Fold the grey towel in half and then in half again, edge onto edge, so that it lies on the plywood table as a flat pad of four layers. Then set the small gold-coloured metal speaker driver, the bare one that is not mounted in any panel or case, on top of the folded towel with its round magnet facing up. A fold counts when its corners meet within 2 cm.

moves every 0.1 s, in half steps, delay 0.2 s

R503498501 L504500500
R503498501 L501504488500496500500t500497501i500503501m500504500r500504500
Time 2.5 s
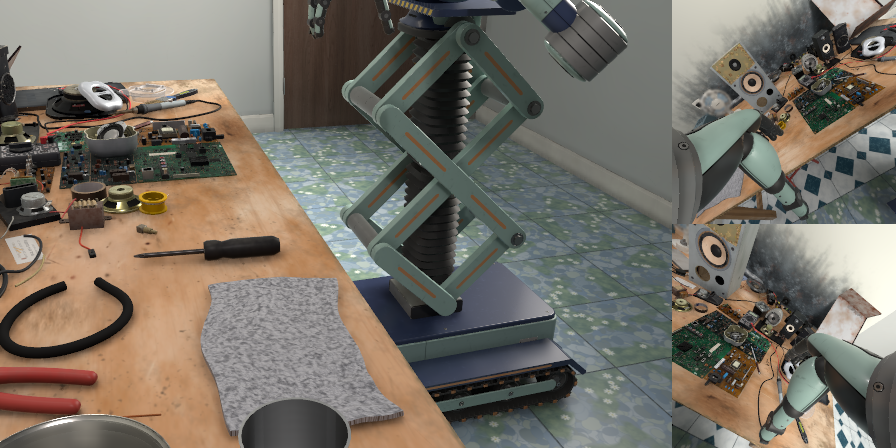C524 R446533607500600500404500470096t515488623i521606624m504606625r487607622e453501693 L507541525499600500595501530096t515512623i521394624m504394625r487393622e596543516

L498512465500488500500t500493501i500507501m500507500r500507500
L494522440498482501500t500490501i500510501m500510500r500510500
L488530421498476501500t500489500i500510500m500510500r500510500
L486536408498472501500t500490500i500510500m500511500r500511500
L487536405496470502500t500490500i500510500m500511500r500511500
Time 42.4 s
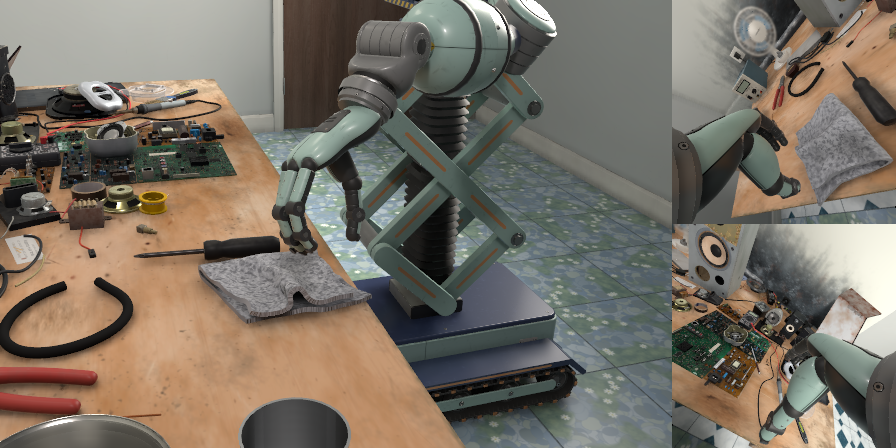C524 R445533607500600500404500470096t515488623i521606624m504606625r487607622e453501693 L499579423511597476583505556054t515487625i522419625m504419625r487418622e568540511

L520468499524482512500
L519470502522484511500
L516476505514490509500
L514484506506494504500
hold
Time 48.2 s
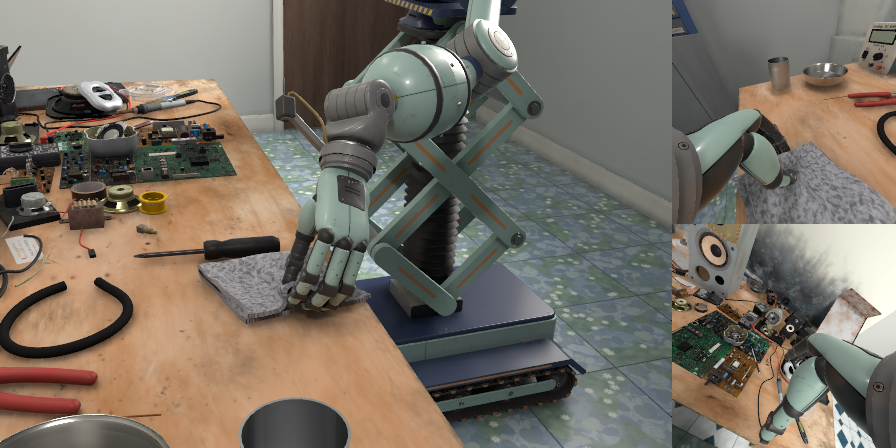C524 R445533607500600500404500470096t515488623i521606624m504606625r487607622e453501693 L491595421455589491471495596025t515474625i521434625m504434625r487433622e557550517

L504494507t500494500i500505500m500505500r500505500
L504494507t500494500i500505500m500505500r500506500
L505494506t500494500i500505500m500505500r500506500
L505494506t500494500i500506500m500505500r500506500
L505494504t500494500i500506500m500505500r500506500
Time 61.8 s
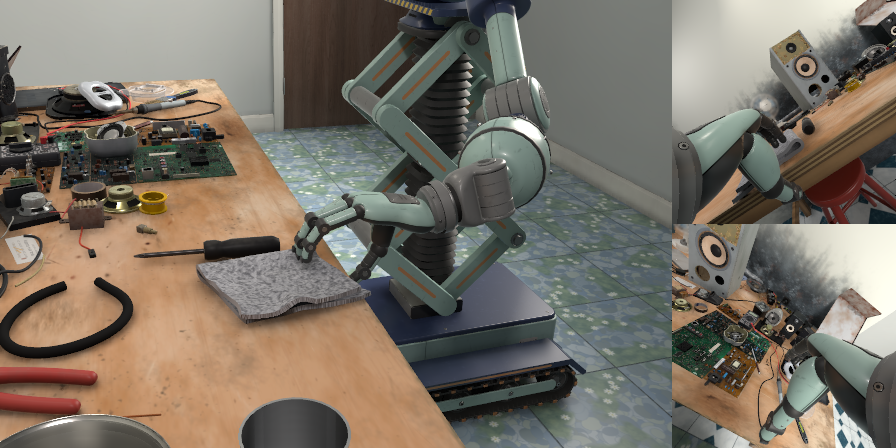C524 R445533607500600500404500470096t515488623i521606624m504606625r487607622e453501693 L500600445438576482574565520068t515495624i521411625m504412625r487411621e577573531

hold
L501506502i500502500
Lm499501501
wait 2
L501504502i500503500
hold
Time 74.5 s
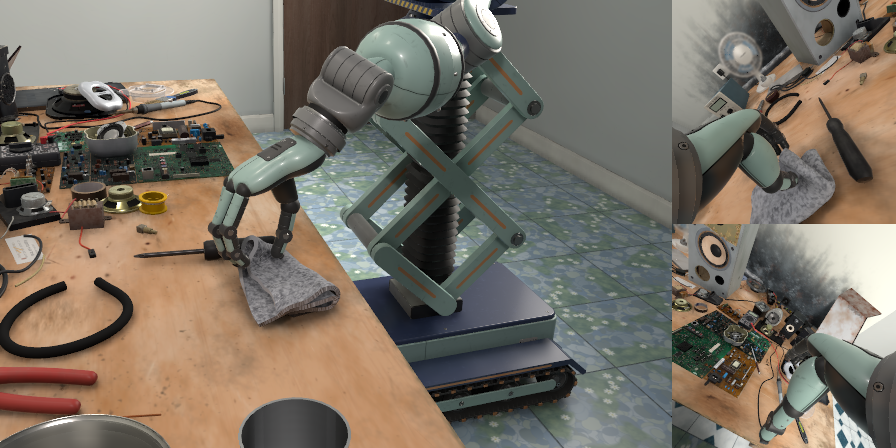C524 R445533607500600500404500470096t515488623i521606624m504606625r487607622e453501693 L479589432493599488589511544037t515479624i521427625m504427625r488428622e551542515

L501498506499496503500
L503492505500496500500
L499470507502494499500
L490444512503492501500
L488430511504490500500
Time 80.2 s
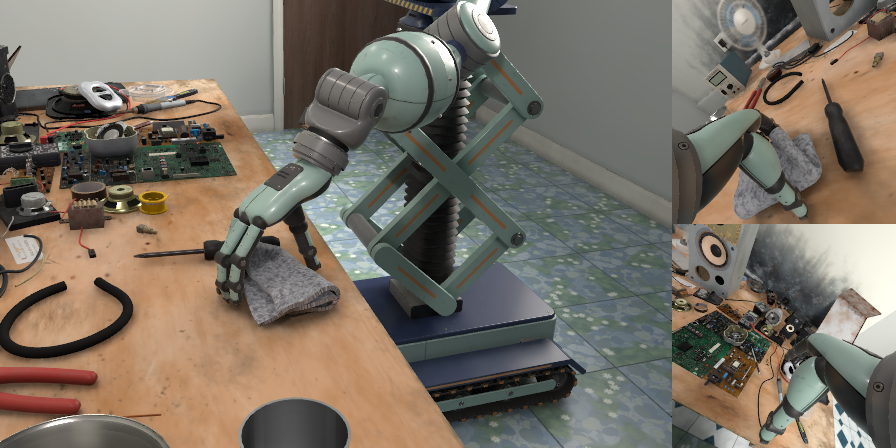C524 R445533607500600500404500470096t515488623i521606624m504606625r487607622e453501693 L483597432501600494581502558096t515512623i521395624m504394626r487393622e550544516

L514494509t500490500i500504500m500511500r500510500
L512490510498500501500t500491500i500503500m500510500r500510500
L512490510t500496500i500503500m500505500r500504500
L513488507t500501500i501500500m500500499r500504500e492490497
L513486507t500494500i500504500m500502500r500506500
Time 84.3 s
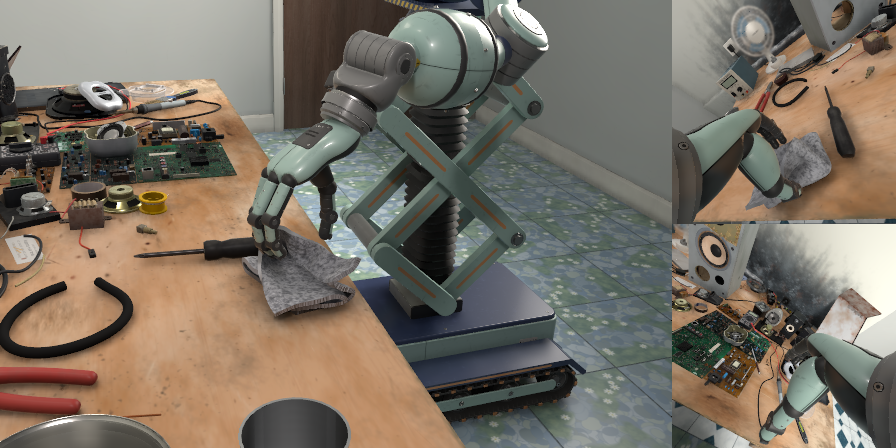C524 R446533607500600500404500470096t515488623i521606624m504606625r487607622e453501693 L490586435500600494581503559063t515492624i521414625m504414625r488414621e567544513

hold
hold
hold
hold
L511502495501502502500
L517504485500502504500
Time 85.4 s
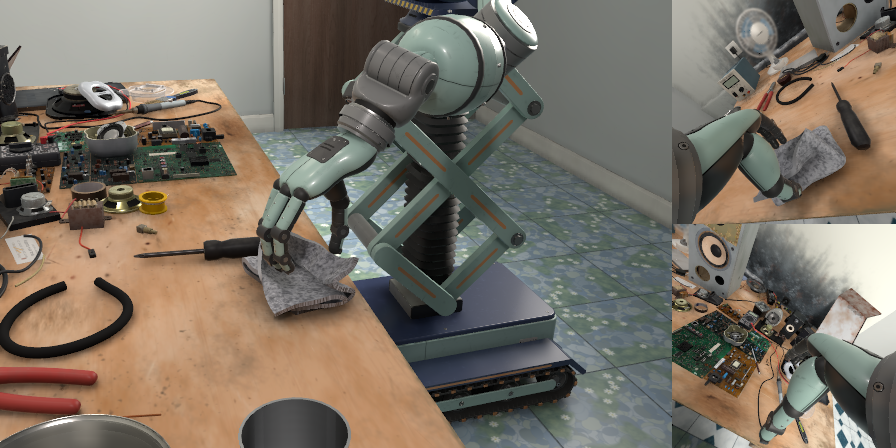C524 R446533607500600500404500470096t515488623i521606624m504606625r487607622e453501693 L493588429495600495583507555063t515492624i521414625m504414625r488414621e563542513

L493496486483504511500
L490496489483504511500
L489496492484504513500
L488496495484502513500
L487494496481502512500
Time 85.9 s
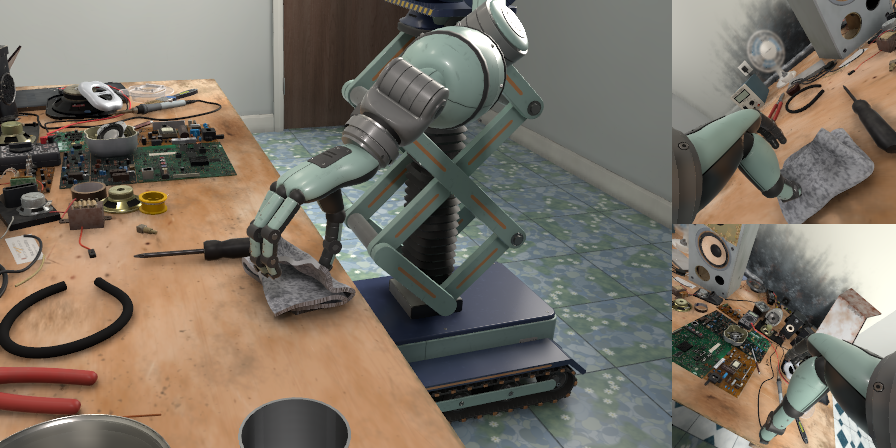C524 R446533607500600500404500470096t515488623i521606624m504606625r487607622e453501693 L490587422484597482583523550063t515492624i521414625m504414625r488414621e560543513

L485494497481502512500
L485492497484502513500
L485490497484502513500
L486484498486502512500
L491474500489500510500
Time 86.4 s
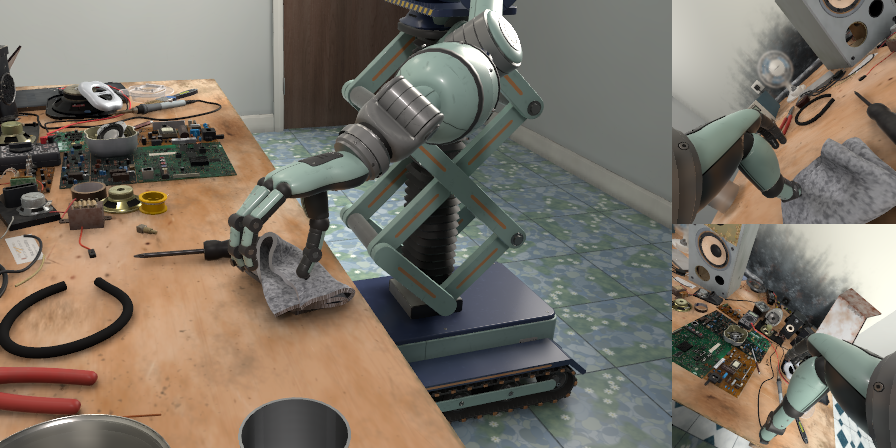C524 R446533607500600500404500470096t515488623i521606624m504606625r487607622e453501693 L484586419472590468581540543063t515492624i521414625m504414625r488414621e559547515

L496464502496500506500
L512452505510500497500
L525444510520500490500
L530450509521498489500
L523462510519498493500
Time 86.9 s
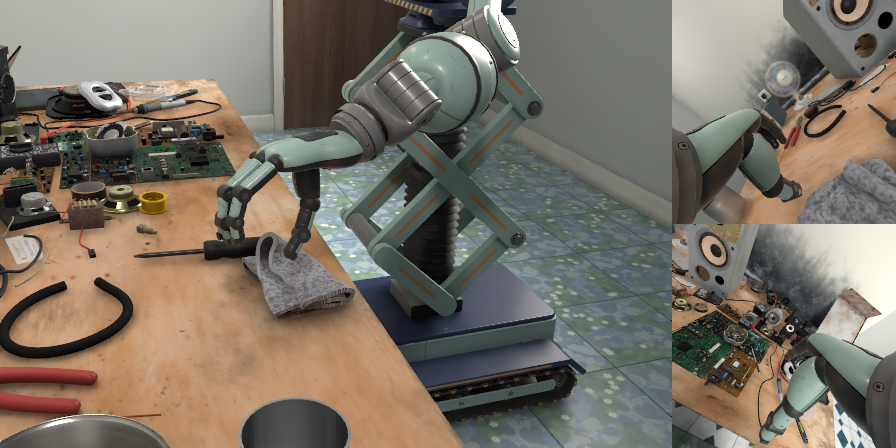C524 R445533607500600500404500470096t515488623i521606624m504606625r487607622e453501693 L482578417468588466579545541063t515492624i521414625m504414625r488414621e558545514

L514478511512500496500
L509488509
hold
hold
hold
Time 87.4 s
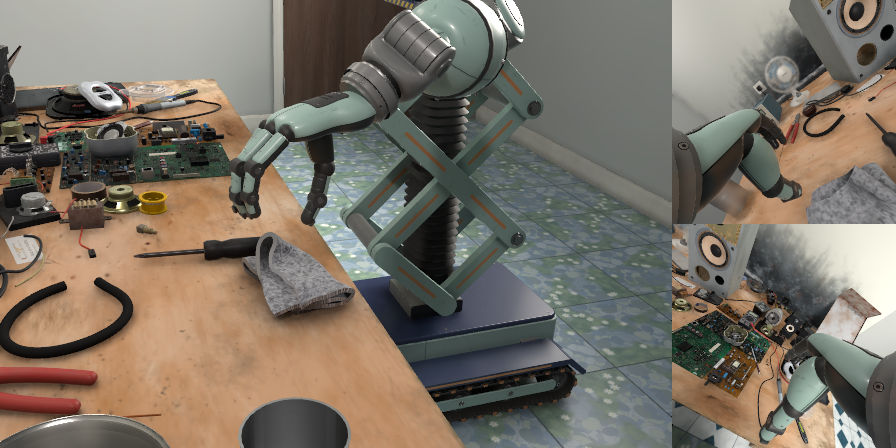C524 R445533607500600500404500470096t515488623i521606624m504606625r487607622e453501693 L486570418474594477582534546063t515492624i521414625m504414625r488414621e558537512

L494512519504500495500
L482526532509498491500
L471538544512498489500
L467546549516498487500
L471542544513500491500
L482530534508500494500
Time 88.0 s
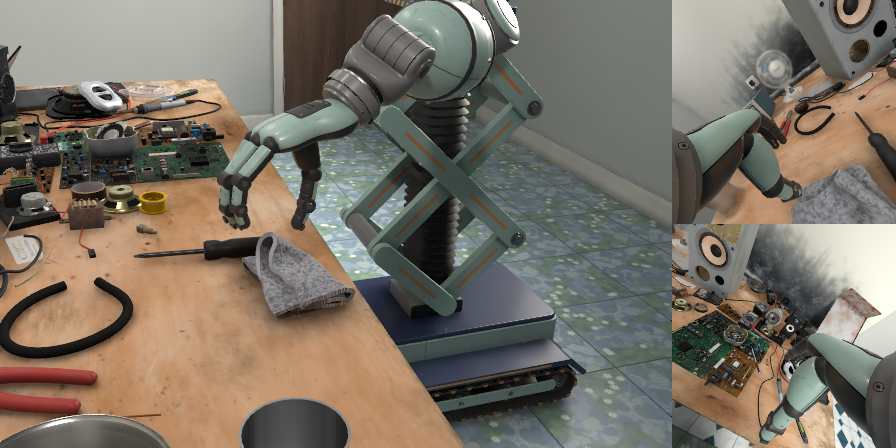C524 R445533607500600500404500470096t515488623i521606624m504606625r487607622e453501693 L482575423479596483583526549063t515492624i521414625m504414625r488414621e555539513

L490524528
R504498503 L492516524502498499500
L493514522
L492512520
L491512518
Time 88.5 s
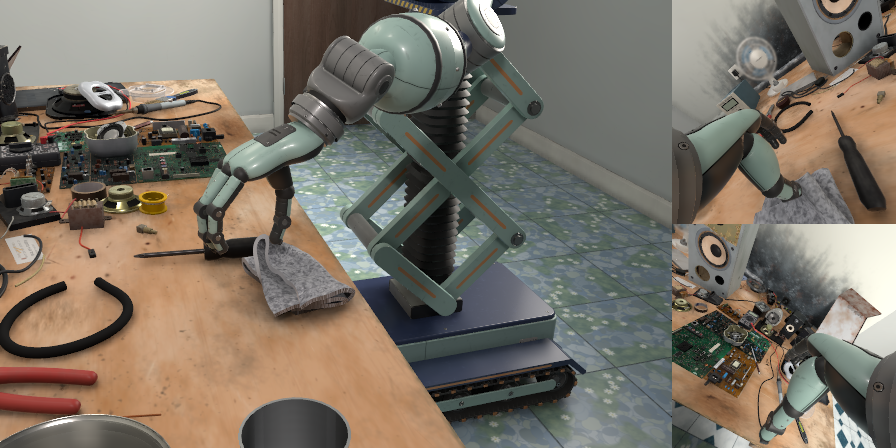C524 R445533607500600500404500470096t515488623i521606624m504606625r487607622e453501693 L476584431485598490584518551063t515492624i521414625m504414625r488414621e552542514

L493510517
L493508517
L495506516
L497506515
L497504513
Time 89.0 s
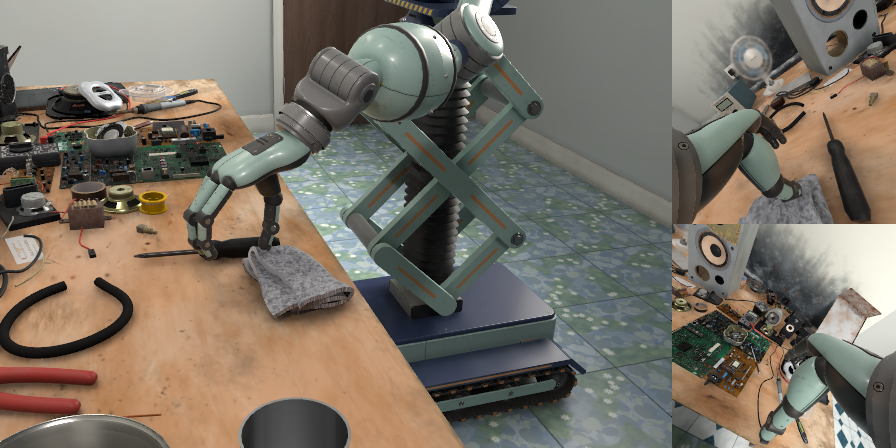C524 R445533607500600500404500470096t515488623i521606624m504606625r487607622e453501693 L472588435485598490584518551063t515492624i521414625m504414625r488414621e551545516

hold
L504498507
hold
hold
L505490504
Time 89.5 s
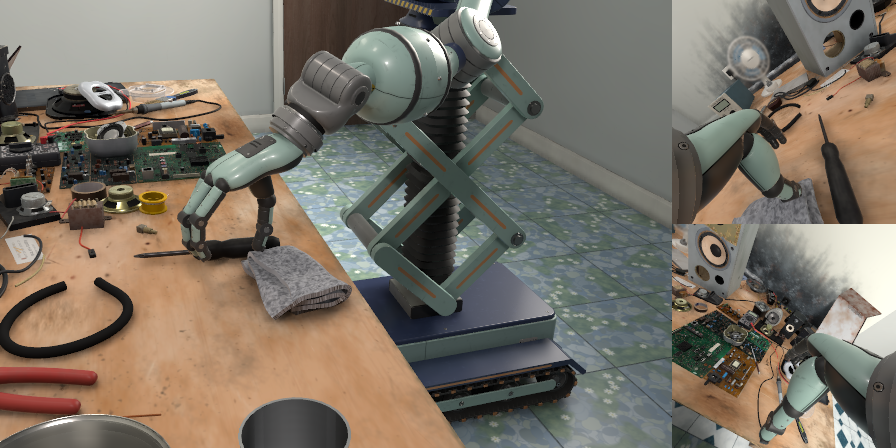C524 R445533607500600500404500470096t515488623i521606624m504606625r487607622e453501693 L470589436485598490584517551063t515492624i521414625m504414625r488414621e551546516

L505482504
L502472504
L502466504
L502450499502498499500
L502436495503496496500
L502428490504494495500
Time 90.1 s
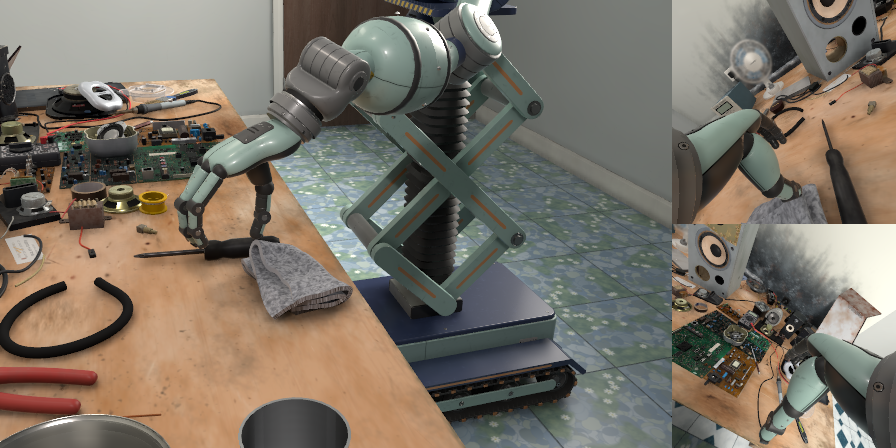C524 R445533607500600500404500470096t515488623i521606624m504606625r487607622e453501693 L470584436485598490584517551063t515492624i521414625m504414625r488414621e551544515

L502430490504494494500
L501444497501496497500
L505466504
L508486507500498500500
hold
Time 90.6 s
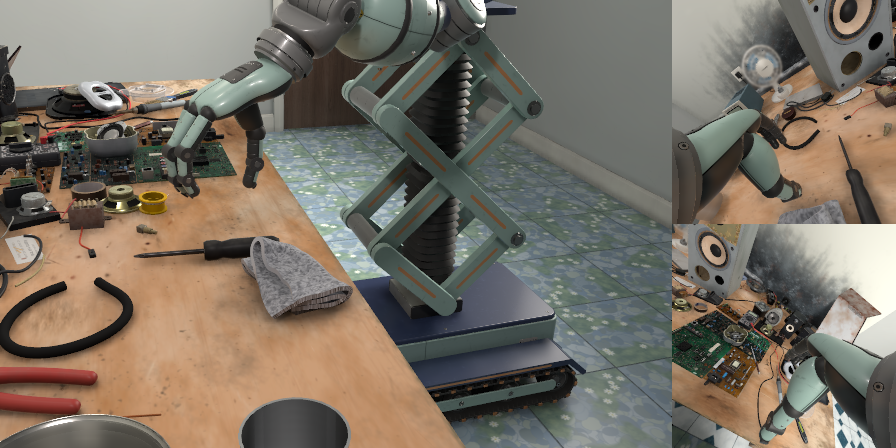C524 R445533607500600500404500470096t515488623i521606624m504606625r487607622e453501693 L469568433490599493583513554063t515492624i521414625m504414625r488414621e544532514

hold
hold
L521512505499500498500t500503500i500497500m500497500r500497500
L537528501499498494500t500507500i500494500m500494500r500493500
L553544498499496489500t500509500i500491500m500491500r500491500
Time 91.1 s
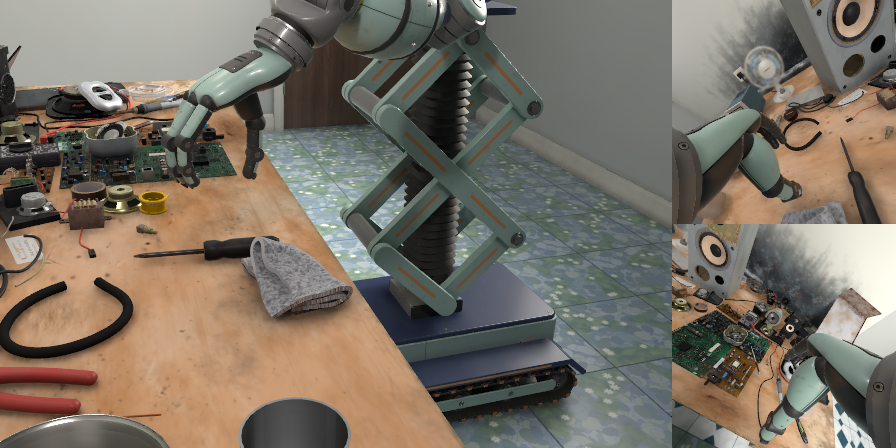C524 R445533607500600500404500470096t515488623i521606624m504606625r487607622e453501693 L469565432490599493583512555063t515492624i521414625m504414625r488414621e544531514

L561552496498496488500t500511500i500490500m500490500r500490500
L565558496498496488500t500511499i500490500m500489500r500492500
L563558495498496488500t500510499i500493500m500489501r500489500
L546554499499496489500i500494499m500493500
L530548502499498494500t500503499
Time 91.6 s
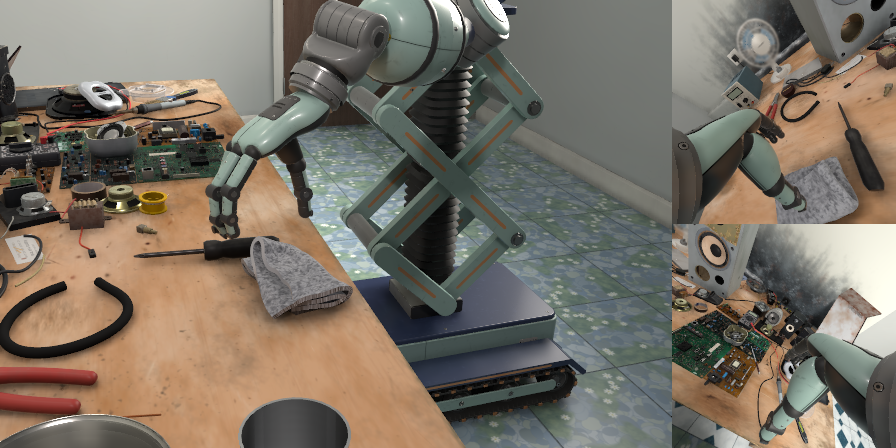C524 R445533607500600500404500470096t515488623i521606624m504606625r487607622e453501693 L482577430500600491582505557090t515506624i521400625m504401625r488401621e552538513

L516544505
L510538506
L506534508
L506530508
L505524509
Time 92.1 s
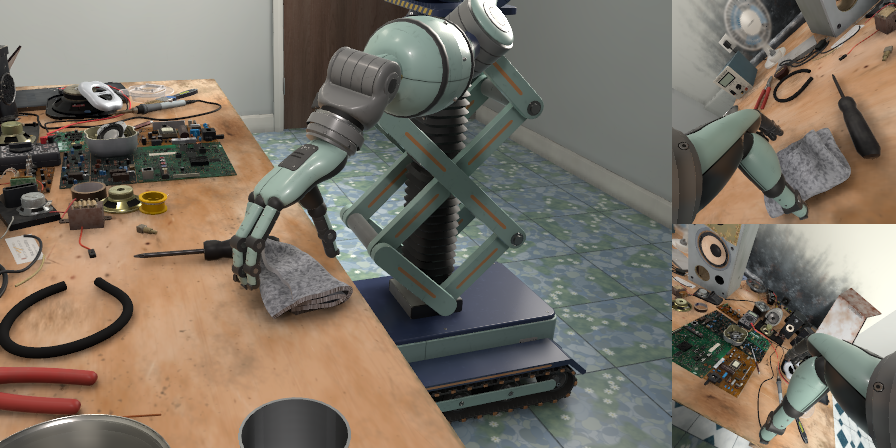C524 R445533607500600500404500470096t515488623i521606624m504606625r487607622e453501693 L488591428505599490581501558096t515512623i521395624m504394625r487393621e554542514

L505518509
L509510509
L514502511
L517498511
L520496512
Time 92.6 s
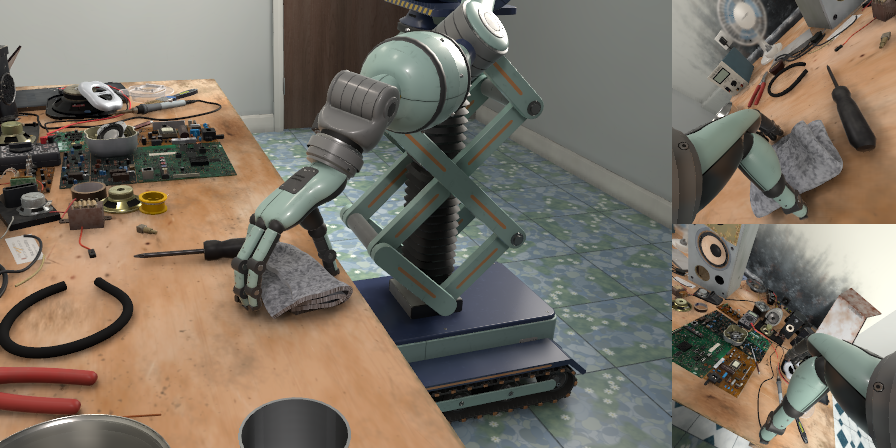C524 R445533607500600500404500470096t515488623i521606624m504606625r487607622e453501693 L488597429505599490581501558096t515512623i521394624m504394625r487393621e553544515

L518494513
L517492511e504496498
L519490511
L519486511
L514488511
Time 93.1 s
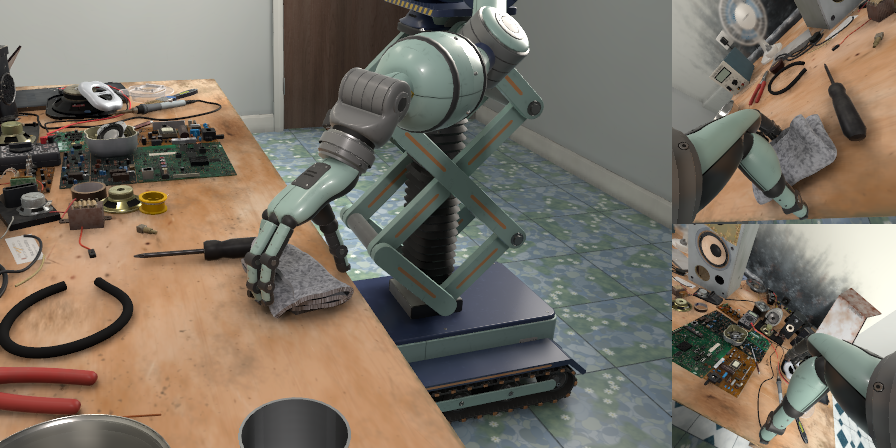C524 R445533607500600500404500470096t515488623i521606624m504606625r487607622e453501693 L492596430506599490581501558096t515512623i521394624m504394625r487393621e560545514

L512490510
L511492508
L510494506
hold
hold
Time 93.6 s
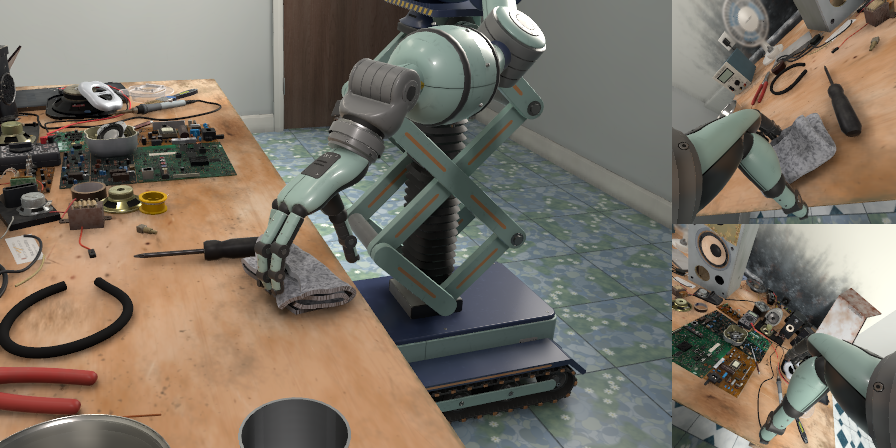C524 R445533607500600500404500470096t515488623i521606624m504606625r487607622e453501693 L494594432506599490581501558096t515512623i521394624m504394625r487393621e566545513

hold
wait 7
L504500503
L501500502
L496500500
L492498497
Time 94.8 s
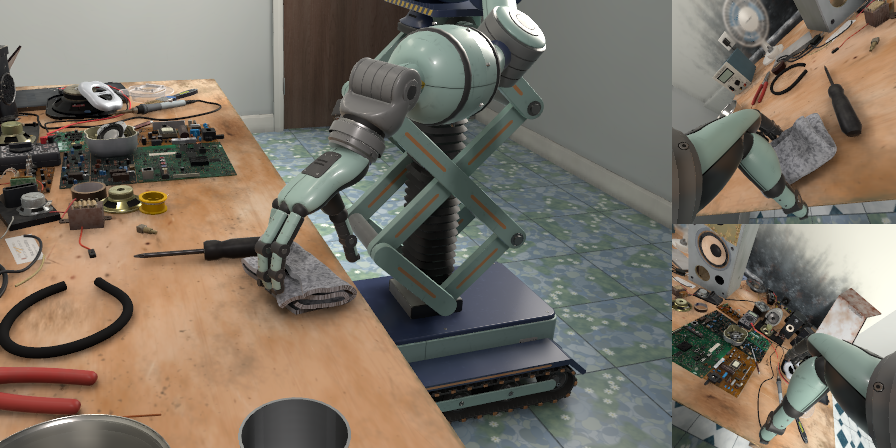C524 R445533607500600500404500470096t515488623i521606624m504606625r487607622e453501693 L494594432505599490581501558096t515512623i521394624m504394625r487393621e566545513

L492488497
L493476499
L496462500
L499450503
L495446503499498503500
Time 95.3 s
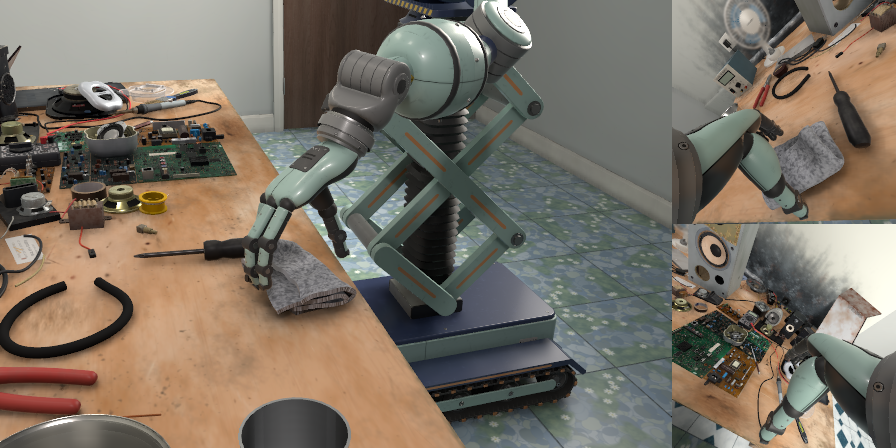C524 R445533607500600500404500470096t515488623i521606624m504606625r487607622e453501693 L491590430505599490581501558096t515512623i521394624m504394625r487393621e561543513

L483448502500498504500
L461450502499498512500
L445454502499498516500
L438456503499498516500
L442456505499498516500
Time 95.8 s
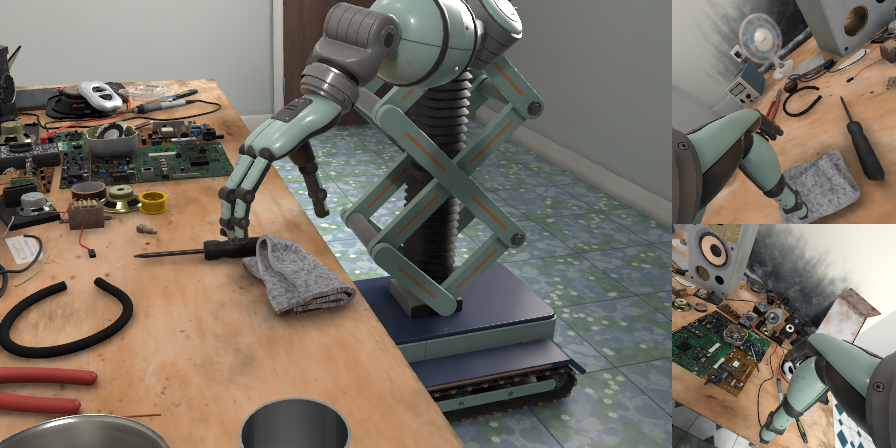C524 R446533607500600500404500470096t515488623i521606624m504606625r487607622e453501693 L483577429500599490580506559096t515512623i521394624m504394625r487393621e556538512

L465462507499498512500
L489472505498498505500
R504498500 L503486505
L506496508
hold
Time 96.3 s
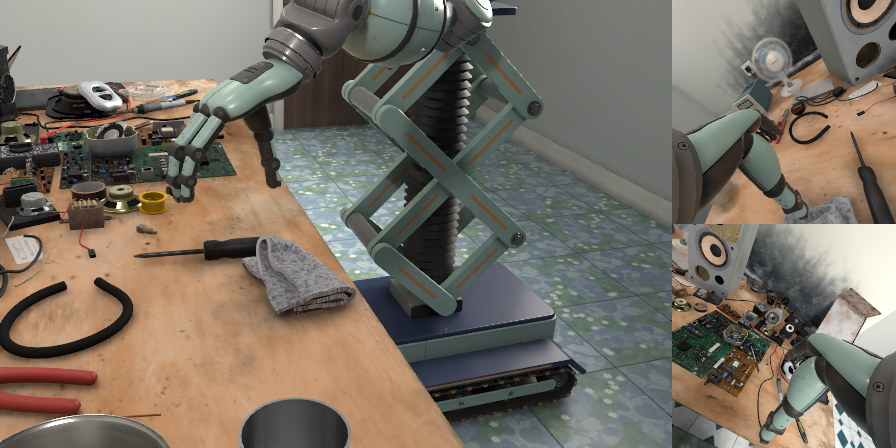C524 R445533607500600500404500470096t515488623i521606624m504606625r487607622e453501693 L472567429490599490578514560096t515512623i521394624m504394625r488393621e546533513

hold
hold
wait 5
Lt500492502i500502501m500503501r500503500
Lt500489501i500505501m500506500r500506500
Lt500487501i500508501m500509500r500509500
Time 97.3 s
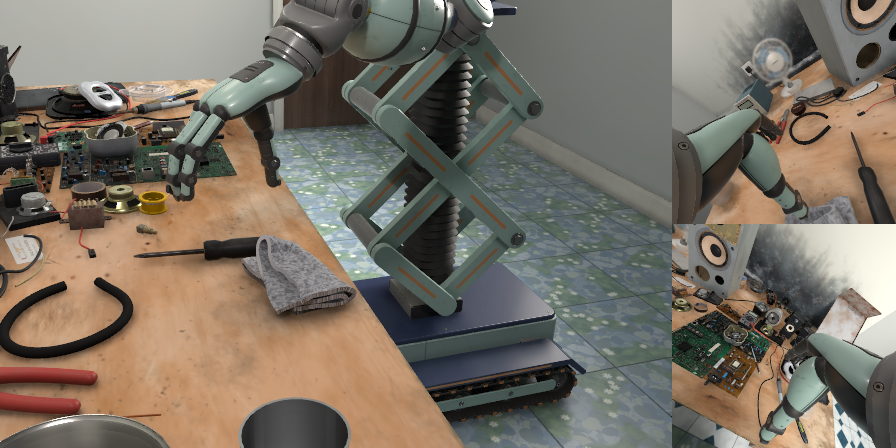C524 R445533607500600500404500470096t515488623i521606624m504606625r487607622e453501693 L472567429490599489578514560096t515512623i521395624m504394625r488393621e546533513

Lt500489500i500509500m500510500r500510500
Lt500489500i500510500m500511500r500510500
Lt500489500i500510500m500511500r500510500
Lt500489500i500510500m500511500r500511500
Lt500495500i500510500m500511500r500511500
